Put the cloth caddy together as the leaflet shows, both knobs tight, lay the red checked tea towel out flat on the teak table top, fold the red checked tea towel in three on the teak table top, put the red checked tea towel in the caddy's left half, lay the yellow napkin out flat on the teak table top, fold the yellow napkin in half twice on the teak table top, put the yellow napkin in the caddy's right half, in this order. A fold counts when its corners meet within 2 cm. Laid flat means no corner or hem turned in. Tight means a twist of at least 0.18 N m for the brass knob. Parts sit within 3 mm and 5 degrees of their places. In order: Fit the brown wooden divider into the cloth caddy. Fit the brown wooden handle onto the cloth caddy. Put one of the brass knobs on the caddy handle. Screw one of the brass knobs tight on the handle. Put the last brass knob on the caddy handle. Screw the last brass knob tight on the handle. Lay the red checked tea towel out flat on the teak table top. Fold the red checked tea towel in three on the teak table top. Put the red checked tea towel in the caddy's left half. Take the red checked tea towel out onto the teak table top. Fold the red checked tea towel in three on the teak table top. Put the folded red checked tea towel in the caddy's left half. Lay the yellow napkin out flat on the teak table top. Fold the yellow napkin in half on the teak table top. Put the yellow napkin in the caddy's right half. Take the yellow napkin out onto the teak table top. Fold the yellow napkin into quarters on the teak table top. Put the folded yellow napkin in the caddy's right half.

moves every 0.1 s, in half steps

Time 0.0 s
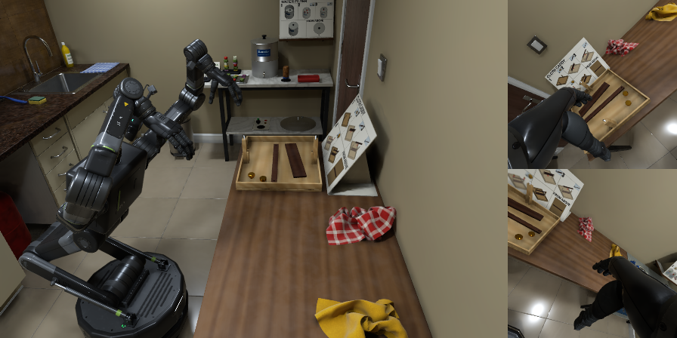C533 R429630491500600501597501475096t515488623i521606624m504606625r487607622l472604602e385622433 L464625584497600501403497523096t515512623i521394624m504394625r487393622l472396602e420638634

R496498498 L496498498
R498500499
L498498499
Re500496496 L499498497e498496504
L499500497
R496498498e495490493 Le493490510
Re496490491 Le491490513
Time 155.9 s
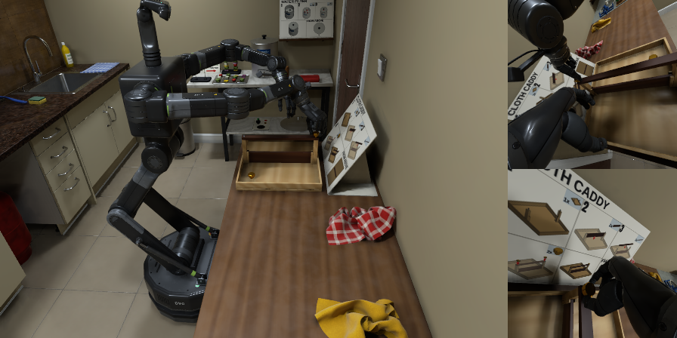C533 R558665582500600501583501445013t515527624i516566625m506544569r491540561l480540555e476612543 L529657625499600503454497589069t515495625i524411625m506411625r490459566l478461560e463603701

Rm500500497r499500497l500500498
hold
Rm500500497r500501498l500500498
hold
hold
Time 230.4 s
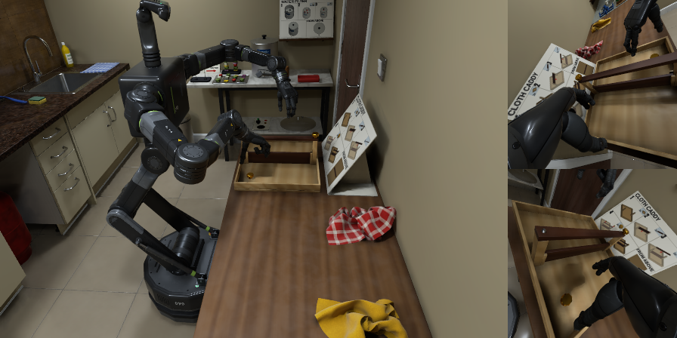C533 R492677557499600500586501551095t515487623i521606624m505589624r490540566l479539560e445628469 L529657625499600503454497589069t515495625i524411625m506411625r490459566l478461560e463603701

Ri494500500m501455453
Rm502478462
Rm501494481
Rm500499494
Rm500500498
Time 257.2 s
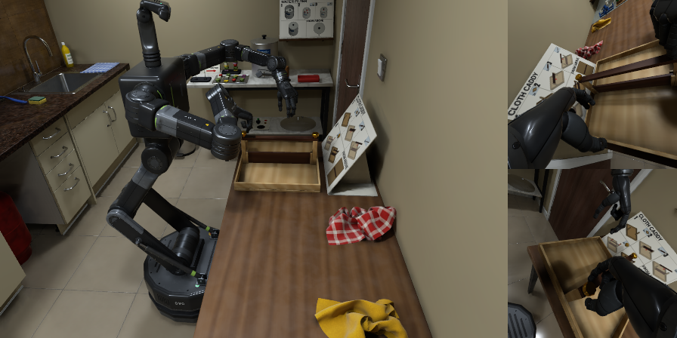C533 R480664589499600501590500544017t505525625i524570626m506544570r490542562l478541556e469627500 L529657626499600503454497589069t515495625i524411625m506411625r490459566l478461560e463603701

Rt488509499i511492499
Rt496509499i504492499
Rt504510499i497490498
Rt508510499i494489498
Rt509506500i495492498
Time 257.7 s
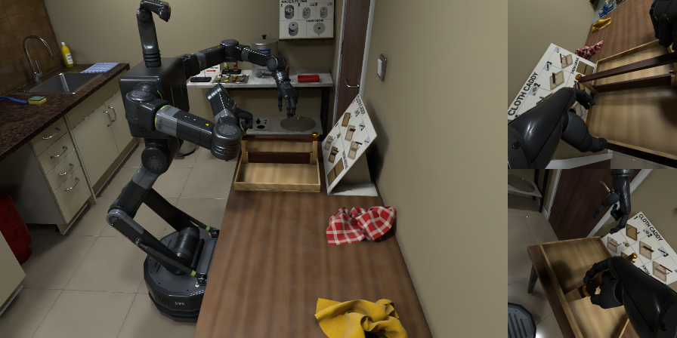C533 R480664590499600501590500544002t499536624i530561625m506544570r490542562l478541556e469627500 L529657626499600503454497589069t515495625i524411625m506411625r490459566l478461560e463604701

Ri495493498
Rt509504500i494493498
Rt510505499i494494498
Rt511505498i493493497
Rt512506498i493493497
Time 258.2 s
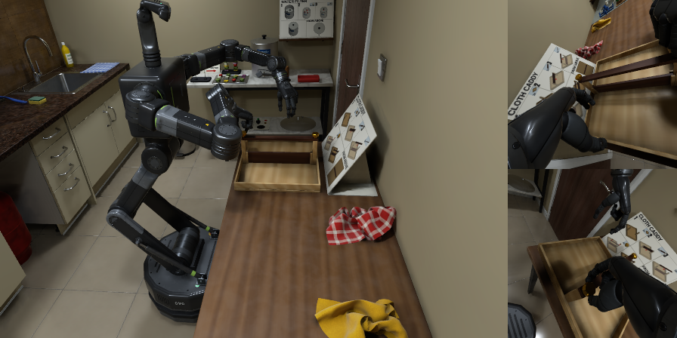C533 R480664590499600501590500544009t505531624i524565626m506544570r490542562l478541556e469627500 L529657626499600503454497589069t515495625i524411625m506411625r490459566l478461560e463603701

Rt512507498i493492497
Rt511508497i494491497
Ri495491497
Rt504499500i496501500
Rt502497500i498503500
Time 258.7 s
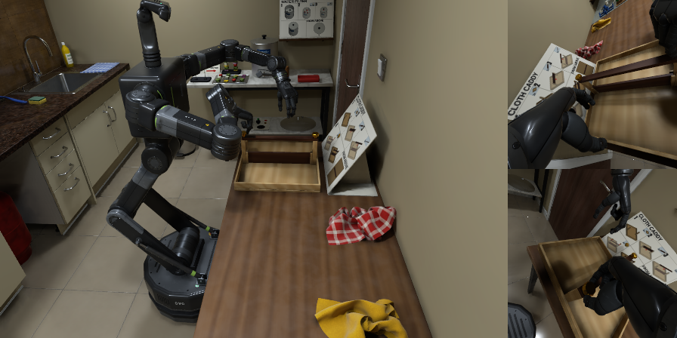C533 R480664589499600501590500544014t514527624i515568625m506544570r490542562l478541556e469627500 L529657625499600503454497589069t515495625i524411625m506411625r490459566l478461560e463603701

Rt501496500i500504500
Rt497497500i504503500
Rt490500500i510500500
Rt484505500i514495500
Rt485508500i514492500
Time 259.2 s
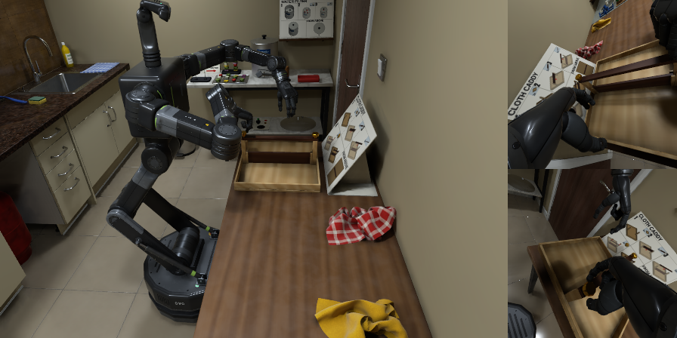C533 R480664589499600501590500544015t502527625i527569626m506544570r490542562l478541556e469627500 L529657626499600503454497589069t515495625i524411625m506411625r490459566l478461560e463603701

Rt492509499i507492499
Rt502510499i500491499
Rt508511499i495490498
Rt509509499i494490498
Rt508505500i494493498
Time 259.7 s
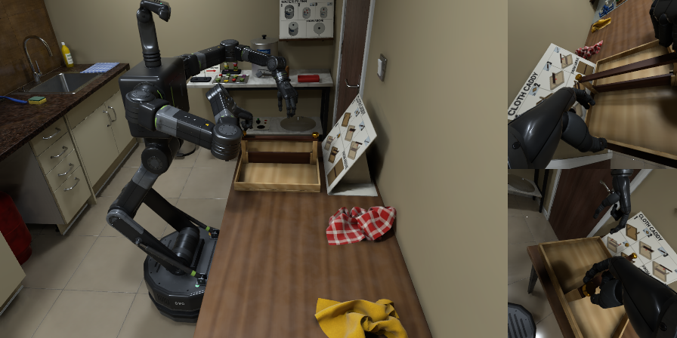C533 R480664589499600501590500544002t500536624i530562625m506544570r490542562l478541556e469627500 L529657626499600503454497589069t515495625i524411625m506411625r490459566l478461560e463604701

Rt509504500
Rt510504499i494493497
Rt511505499i493493497
Rt511505498i492493497
Rt512506498i493493497
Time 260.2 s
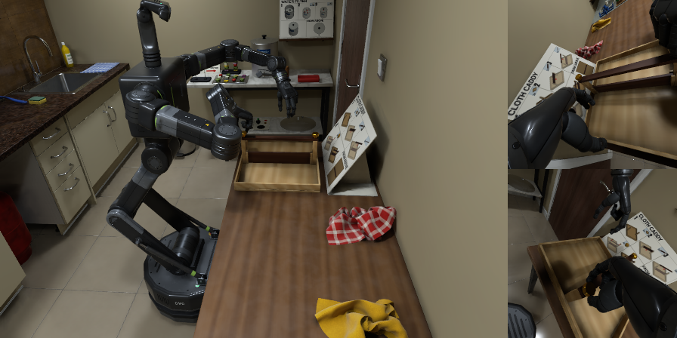C533 R480664590499600501590500544010t506530624i522566626m506544570r490542562l478541556e469627500 L529657626499600503454497589069t515495625i524411625m506411625r490459566l478461560e463603701

Rt511508497i494492497
Rt510509497i495491497
hold
Rt503498500i498502500
Rt501495500i499504500
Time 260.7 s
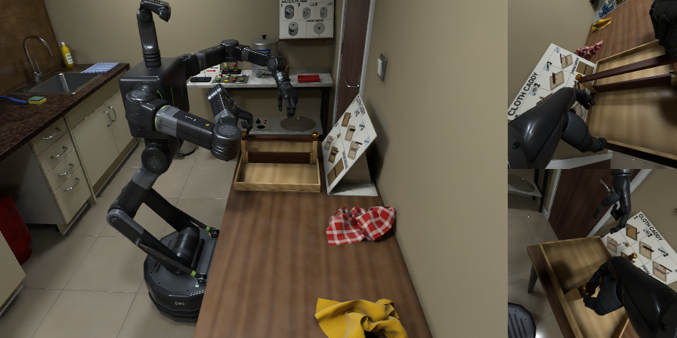C533 R480664589499600501590500544014t514527624i515569625m506544570r490542562l478541556e469627500 L529657625499600503454497589069t515495625i524411625m506411625r490459566l478461560e463603701

Rt498496500i501504500
R498498499t493498500i507501500
Rt486503500i513497500
Rt484507500i515493500
Rt489509500i510492500
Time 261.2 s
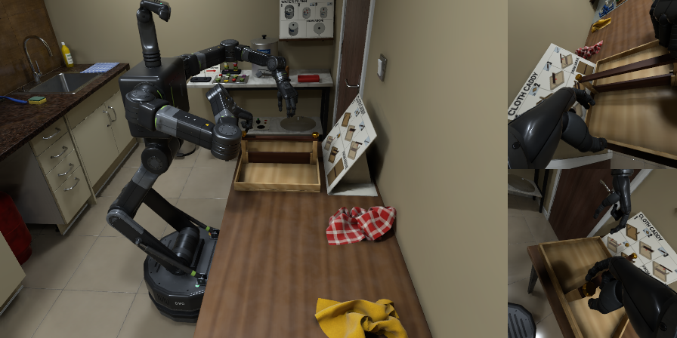C533 R480664590499600501590500544013t499528624i530567625m506544570r490542562l478541556e469627500 L529657626499600503454497589069t515495625i524411625m506411625r490459566l478461560e463603701

Rt498509499i503492499
Rt506511499i496490498
Rt509511499i494490498
Rt509506500i495492498
Rt509505500i495493498
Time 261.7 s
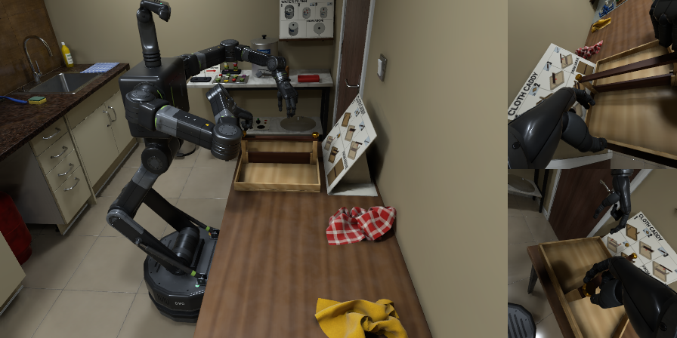C533 R480664590499600501590500544003t500535624i530562625m506544570r490542562l478541556e469627500 L529657626499600503454497589069t515495625i524411625m506411625r490459566l478461560e463603701

Rt509504499i494493497
Rt510504499i493494497
Rt512505498i493493497
Rt512506498i493493497
Rt512507498i493492498
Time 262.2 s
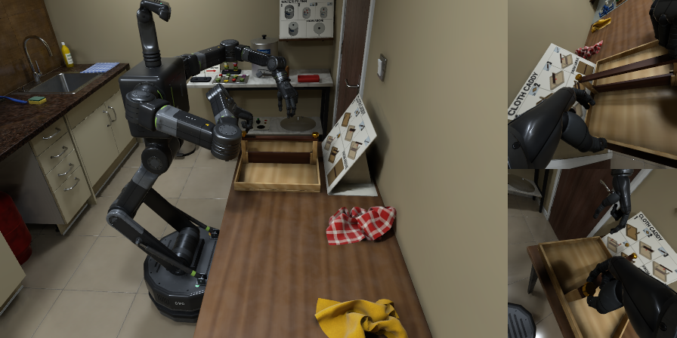C533 R480664590499600501590500544011t507530624i521566625m506544570r490542562l478541556e469627500 L529657626499600503454497589069t515495625i524411625m506411625r490459566l478461560e463603701

Rt511509498i494491498
hold
Rt503499499i497501499
Rt502496499i499504499
Rt501495499
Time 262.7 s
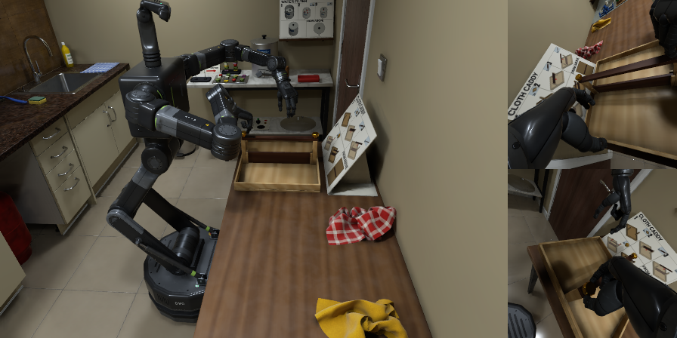C533 R480664590499600501590500544016t514526624i515570625m506544570r490542562l478541556e469627500 L529657625499600503454497589069t515495625i524411625m506411625r490459566l478461560e463603701

Rt496497500i505502500
Rt489501500i511499500
Rt484506500i515494500
Rt486509500i513492500
Rt494509500i506492500
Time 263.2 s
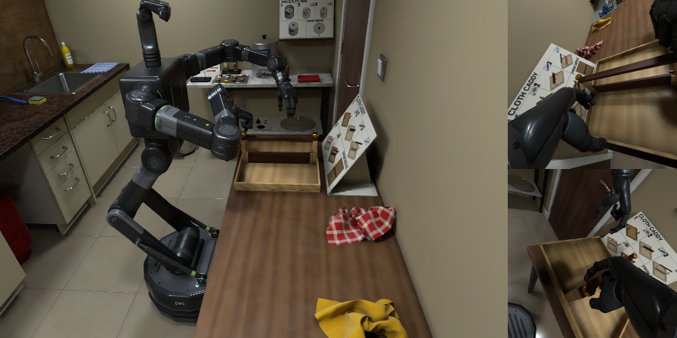C533 R480664590499600501590500544010t497530624i532565625m506544570r490542562l478541556e469627500 L529657626499600503454497589069t515495625i524411625m506411625r490459566l478461560e463603701

Rt502510500i498491499
Rt508511499i494490498
Rt509507500i494492498
Rt509505500
Ri495493498
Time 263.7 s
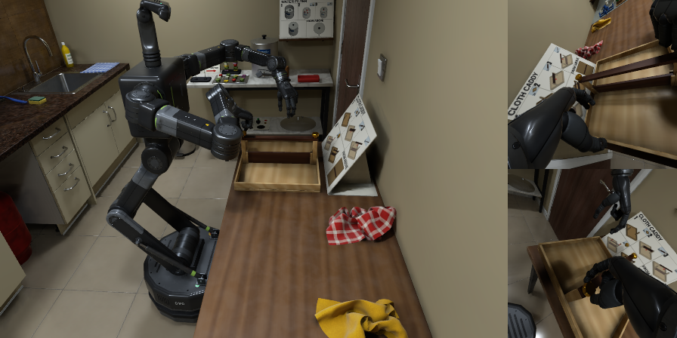C533 R480664590499600501590500544004t500535624i529562625m506544570r490542562l478541556e469627500 L529657626499600503454497589069t515495625i524411625m506411625r490459566l478461560e463603701

Rt510505499i494494498
Rt511505498i493494497
Rt512505498i492494497
Rt512506498i493493497
Rt512508497i494492497
